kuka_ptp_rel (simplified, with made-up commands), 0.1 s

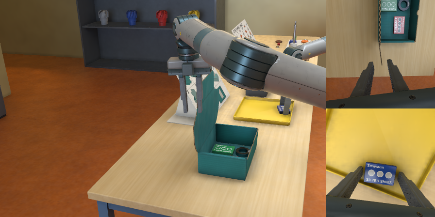R joints 78 95 -90 134 -100 77 -154, 367 -477 798, 8 2 -100, 24 -97 0, 90. L joints 117 35 -103 91 115 -95 -28, 611 202 1047, -5 0 -100, -99 -14 5, 35. Torso joints 598. Base. Camera 282 1271 1511, 35 -86 -38, -93 -35 -5

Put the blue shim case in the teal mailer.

R: PTP_REL {A1 -0.02, A2 -0.06, A3 -0.01, A4 0.01, A5 -0.02, A6 -0.01, A7 0.03}
R: GRIP(82.1)
